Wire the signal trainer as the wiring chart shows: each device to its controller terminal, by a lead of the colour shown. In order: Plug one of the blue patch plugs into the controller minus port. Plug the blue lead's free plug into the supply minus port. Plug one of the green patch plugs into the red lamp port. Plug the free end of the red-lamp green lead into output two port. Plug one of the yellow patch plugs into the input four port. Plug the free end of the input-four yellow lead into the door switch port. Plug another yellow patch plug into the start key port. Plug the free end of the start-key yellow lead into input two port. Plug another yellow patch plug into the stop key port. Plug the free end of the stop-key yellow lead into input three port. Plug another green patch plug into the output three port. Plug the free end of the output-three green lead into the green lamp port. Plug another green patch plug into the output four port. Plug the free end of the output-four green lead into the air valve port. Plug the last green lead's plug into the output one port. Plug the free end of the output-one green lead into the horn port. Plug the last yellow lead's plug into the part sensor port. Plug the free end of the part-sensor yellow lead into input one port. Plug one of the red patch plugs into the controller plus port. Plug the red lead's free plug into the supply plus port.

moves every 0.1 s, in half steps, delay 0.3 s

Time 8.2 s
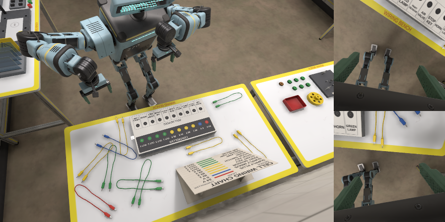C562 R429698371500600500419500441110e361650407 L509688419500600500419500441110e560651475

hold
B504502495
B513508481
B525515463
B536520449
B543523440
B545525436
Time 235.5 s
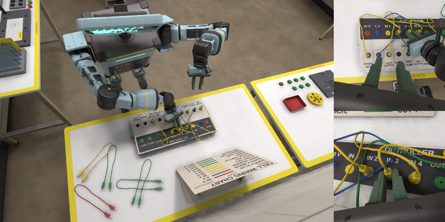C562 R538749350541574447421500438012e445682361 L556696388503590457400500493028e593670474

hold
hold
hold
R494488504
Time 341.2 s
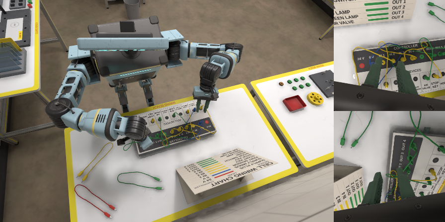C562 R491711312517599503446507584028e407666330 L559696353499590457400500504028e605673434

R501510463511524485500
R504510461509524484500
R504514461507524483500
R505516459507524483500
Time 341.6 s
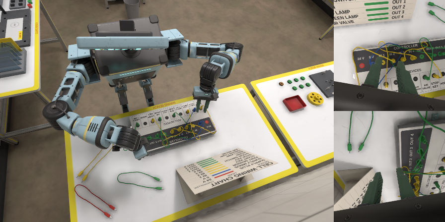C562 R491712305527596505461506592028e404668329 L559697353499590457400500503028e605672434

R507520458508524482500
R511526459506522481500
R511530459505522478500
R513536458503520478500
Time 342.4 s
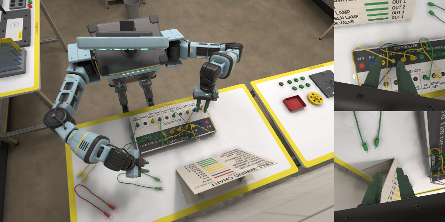C562 R494723287555584501495502600028e399681327 L559696353499590457400500504028e605672434

R519550460500516475500
R522552459500516475500
R522556459498518474500e511552506
R517558468498514480500
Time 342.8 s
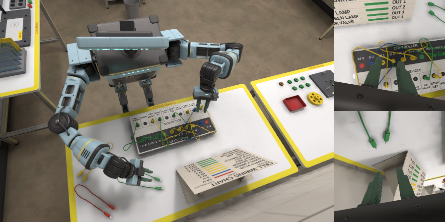C562 R499733278569572492509502600028e398692327 L559696353499590457400500504028e605672434

R511556478498510487500
R508550488
R501544496
R499530497501500498500
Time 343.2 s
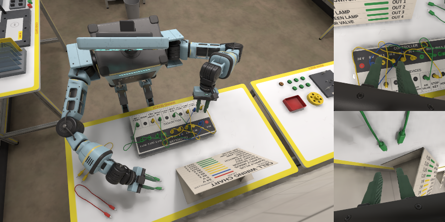C562 R503747269579559483521501598028e402706329 L559696353499590457400500504028e605672434

R500520500
hold
R500502500
hold
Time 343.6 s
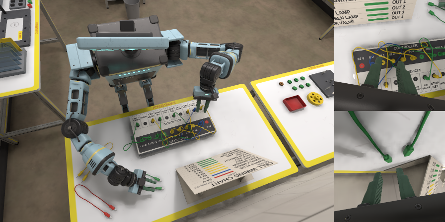C562 R503754269580558482521500598028e403710330 L559696353499590457400500504028e605672434

hold
R504506499
R509514497
R514520496
R516522497
R518522497
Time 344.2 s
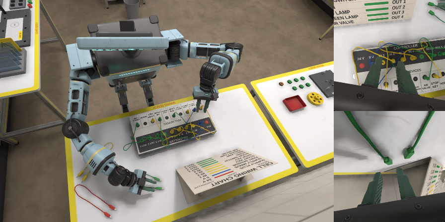C562 R503755269580558482521500598028e404711331 L559696353499590457400500504028e605672434

R518518497
R516512497
R513510498
R507508498
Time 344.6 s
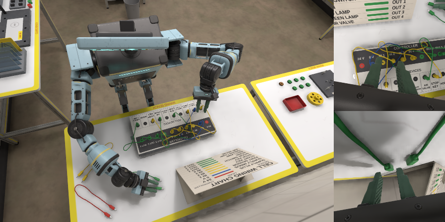C562 R507759268580558483521500598028e410713332 L559696353499590457400500503028e605672434

R504504499
R503502499
hold
hold
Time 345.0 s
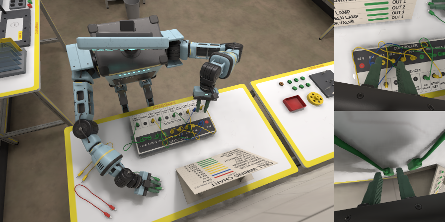C562 R509762267580558483521500598028e414715333 L559696353499590457400500504028e605672434

R500500500500500500472
hold
hold
hold
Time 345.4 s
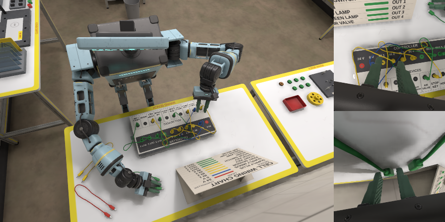C562 R510762267580558482521500598028e415715333 L559696353499590457400500504028e605672434

hold
hold
R500490500
R499480502
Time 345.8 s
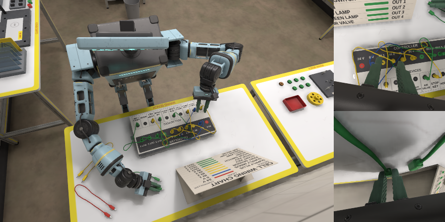C562 R510762267580558482521500598012e415715333 L559696353499590457400500504028e605672434

R497468501
R497460503499500502500
R494450511501496504500
R489442520500494506500
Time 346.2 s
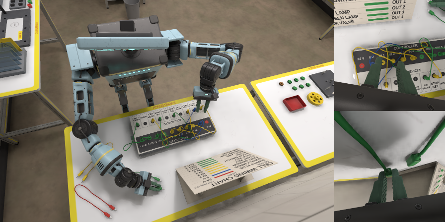C562 R510759267580558482521500598012e414714332 L559696353499590457400500504028e605672434

R485432527501494509500
R481426532500492513500
R481424538500488519500
R482426544501484523500
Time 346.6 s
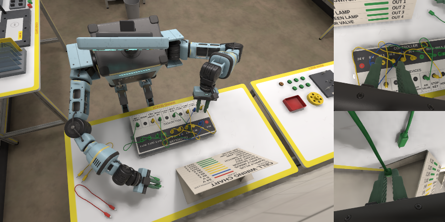C562 R508745271578561485519501598012e406704329 L559696353499590457400500504028e605672434

R485436548502482526500
R489448547502480528500
R491456548503480530500
R492458546501480530500
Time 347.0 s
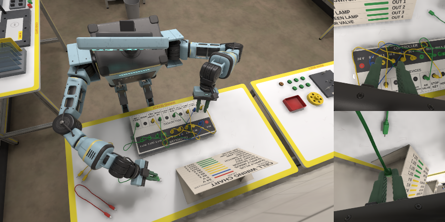C562 R504730280568573492508503600012e402690327 L559696353499590457400500504028e605672434

R492462544500478527500
R493468542498476527500e528454505
R494474538495476523500 Le499498502
R497478537493476523500
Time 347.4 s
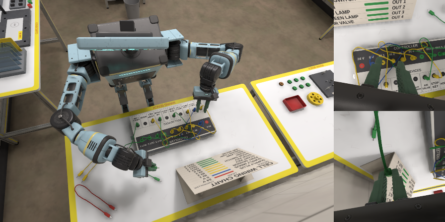C562 R502722289553585501494503600012e405682327 L559696353499590457400500504028e605672434

R501476536491474520500
R499494535491472520500
R501490530490472518500
R501492530489472515500
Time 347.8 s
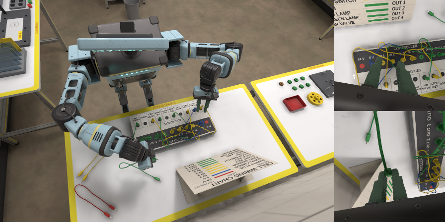C562 R501716297537593505475504597012e411672328 L559696353499590457400500504028e605672434

R501492530489472515500
R502490528489472515500
R503492528489472515500
R503492528489472515500
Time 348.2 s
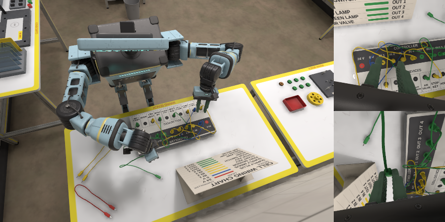C562 R501714304524597504455507589012e416668330 L559696353499590457400500504028e605672434

R503494528488472517500
R502494526491474516500
R503496516495484509500
hold
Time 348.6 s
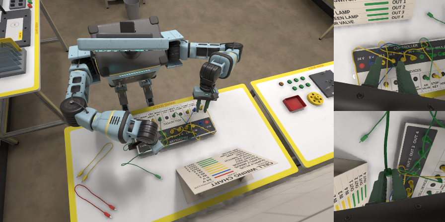C562 R502712311511599500436508576012e421664332 L559696353499590457400500504028e605672434

R500500500500500500500
hold
R500500500
hold
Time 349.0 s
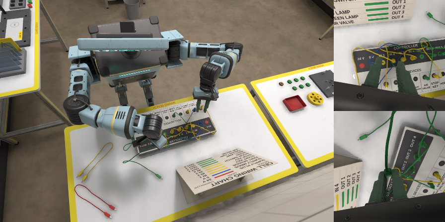C562 R502712313506600497428506570012e424662333 L559696353499590457400500504028e605672434

R500500506497494503500
R503498518491482508500
R505496525487474513500
R506494527487472515500
R506496527487470513500
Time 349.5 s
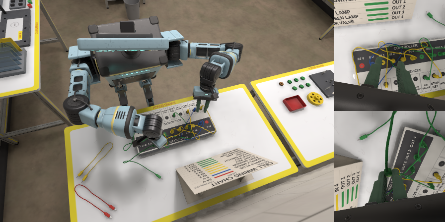C562 R502712314505600496427506568012e425662333 L559696353499590457400500504028e605672434

R506500527486470510500
R506502527487470508500
R508502528487470506500
R510506526486470504500
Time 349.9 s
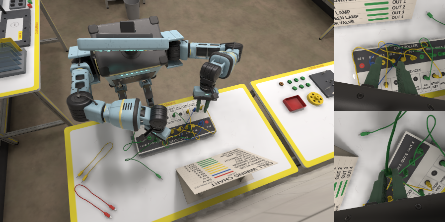C562 R504711320497599487414504551012e428659335 L559696354499590457400500504028e605672434

R513508525484470503500
R513510525485470501500
R513510525487470502500
R513512525487470500500
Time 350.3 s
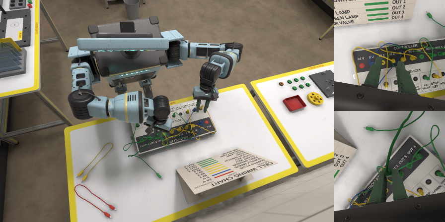C562 R505711325497597476405504529012e430657337 L559696353499590457400500504028e605672434

R514512523485470500500
R514512523485470500500
R513514525485468500500
R515514526485468500500
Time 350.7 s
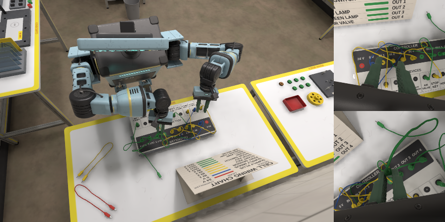C562 R508714331502594465400505506012e431656338 L559696353499590457400500504028e605672434

R515514524485470500500
R514514523485472500500
R512516521488474498500
R511518518490476499500
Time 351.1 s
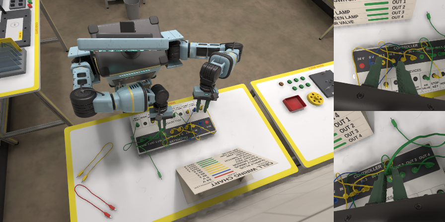C562 R511717336512589456402504482012e432656338 L559696353499590457400500504028e605672434

R508524515492480499500
R507528511494484500500
R506530506494488500500
R504526506496492501500
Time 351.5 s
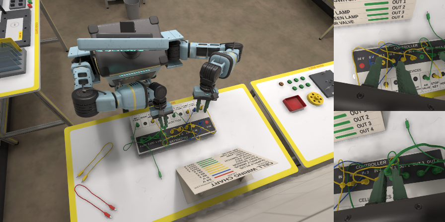C562 R514720341522584451407502463012e433656338 L559696353499590457400500504028e605672434

R501520503498494499500e506502502
R500510500
R500502500
R500502500499500502500
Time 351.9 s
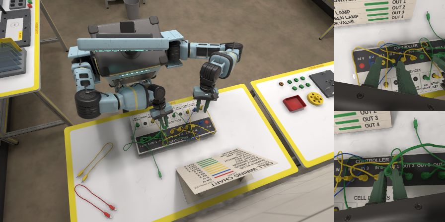C562 R515726343526582450411500454012e435659338 L559696353499590457400500504028e605672434

hold
hold
hold
R500502500500504500500
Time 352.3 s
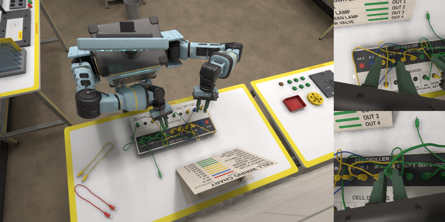C562 R516728343527582450412500452012e435658338 L559696353499590457400500504028e605672434

R502508501500508500500
R502512501500512500500
R502512501499514497500
R502512501498514499500
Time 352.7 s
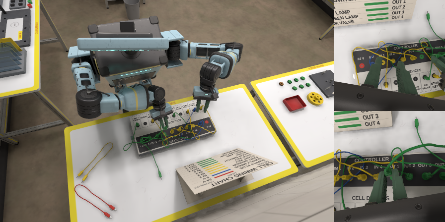C562 R516728343526582449412500453012e435658338 L559696353499590457400500504028e605672434

R501514503500516500500
R501516503500516500500
R502516501500516500500
R504518501500516500500
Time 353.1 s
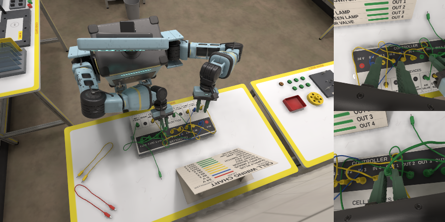C562 R516731343521582446407500464012e440660340 L559696353499590457400500504028e605672434

R502522501500516500500
R499526502500514500500
R500526500500512500500
R500524500500508500500
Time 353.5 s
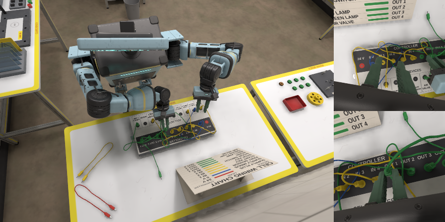C562 R517734343515582444403500474012e444662341 L559696353499590457400500504028e605672434

R500520500500506500500
R500516500500504500500
R500510500500504500500
R500504500
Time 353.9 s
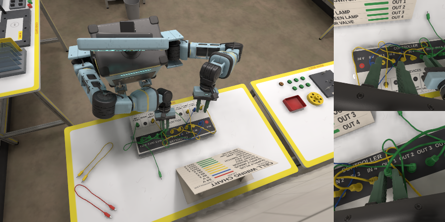C562 R517740343510582443401500483012e447666342 L559696353499590457400500504028e605672434

hold
hold
R496508499
R492514498
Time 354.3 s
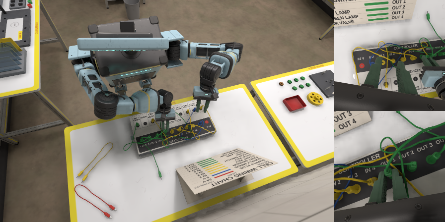C562 R517742343508582443401500486012e449668342 L559696353499590457400500504028e605672434

R494514498
R498510499
R500506500
R500506500
R500506500
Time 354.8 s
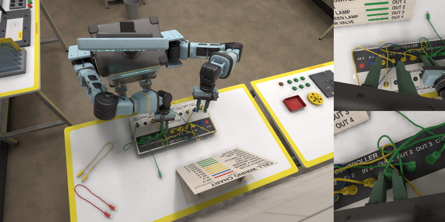C562 R515744343508582443401500486012e448669342 L559696353499590457400500504028e605672434

R500506500
R501506498
R501506498
hold
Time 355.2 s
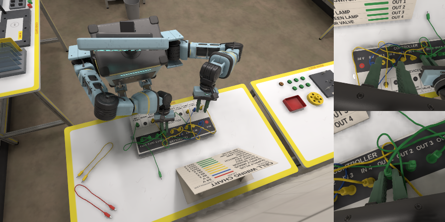C562 R516746343508582443401500486012e449670342 L559696354499590457400500504028e605672434

hold
hold
hold
R501506498
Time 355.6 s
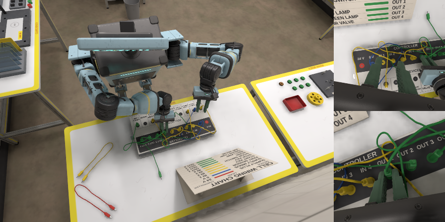C562 R516746343508582443401500486012e449670342 L559696354499590457400500504028e605672434

R501510498
R501514498
R501516498
R501520498
R501522498
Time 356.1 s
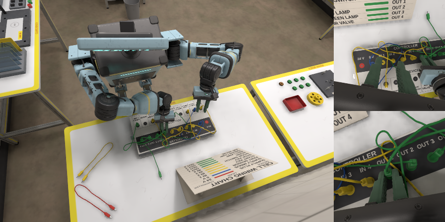C562 R516747343508582443401500486012e449670342 L559696354499590457400500504028e605672434

R501520498
R499524497
R499526497
hold
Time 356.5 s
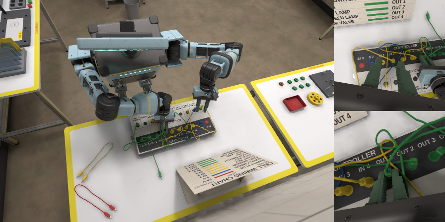C562 R516749343508581442401500486012e450671342 L559696354499590457400500504028e605672434

hold
R499514497
R499504497504500501516
R499502497
hold
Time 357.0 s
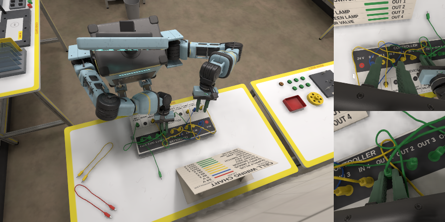C562 R516749343508581442401500486012e450671342 L559696354499590457400500504028e605672434

hold
hold
hold
R500488506
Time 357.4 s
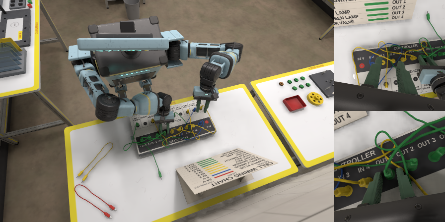C562 R515749343508581442401500486028e449671342 L559696353499590457400500504028e605672434

R498476512
R498464520
R496454524
R495440522503502499500
R495430515505508497500
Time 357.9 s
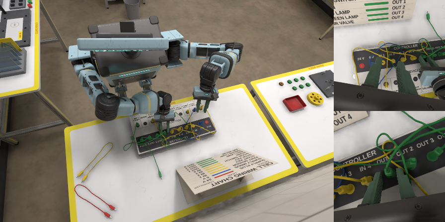C562 R515746344508581442401500486028e449670342 L559696353499590457400500504028e605672434

R493426502509514497500
R493428489512520495500
R488446477514524494500
R486466472516526495500
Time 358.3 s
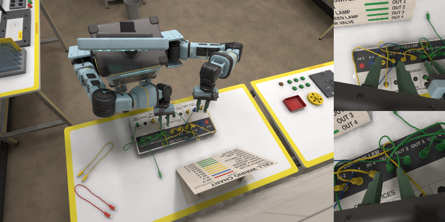C562 R514734348508582444401501488028e447663343 L559696353499590457400500504028e605672434

R484478470516528495500
R484482470516528495500
R484484470516526495500
R484486470515526492500
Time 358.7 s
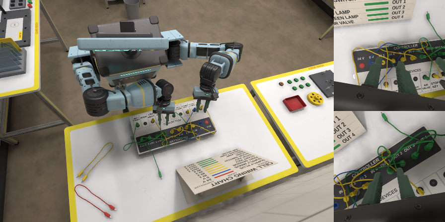C562 R512721344502588452400506506028e441659341 L559696353499590457400500504028e605672434

R483488467515528492500
R485488468516528495500
R484488470516528495500
R484488472517528493500
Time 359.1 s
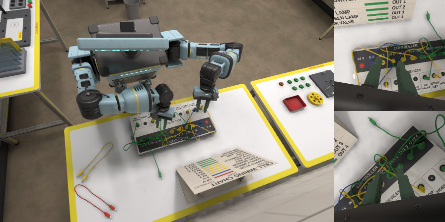C562 R508717337498593465405509530028e434661337 L559696353499590457400500504028e605672434

R484488470517526493500
R486486470516526495500
R486486470516528495500
R486488470514528494500
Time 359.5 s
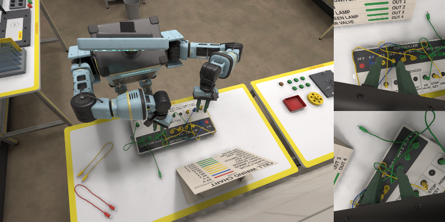C562 R505715330496597478414508550028e429662335 L559696353499590457400500504028e605672434

R488490471514524494500
R489490475513520494500e487498496
R492492480510518495500
R493492483508516496500
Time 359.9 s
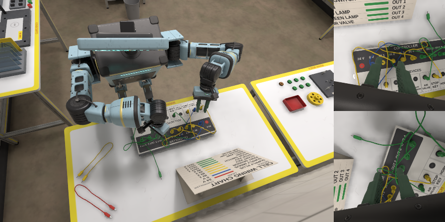C562 R502712325497599489425505566028e427664333 L559696353499590457400500504028e605672434

R495496488507512498500
R496496492504508499500
R497498495503504499500
hold
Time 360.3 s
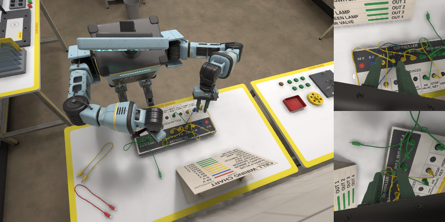C562 R500710320500600497435502576028e424664333 L559696353499590457400500504028e605672434

hold
hold
B498502500
B492507500
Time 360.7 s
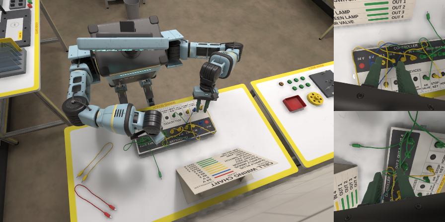C562 R499710319501600500438501578028e423664332 L559696353499590457400500504028e605672434

B483515500
B475523500
B469528500
B466531501
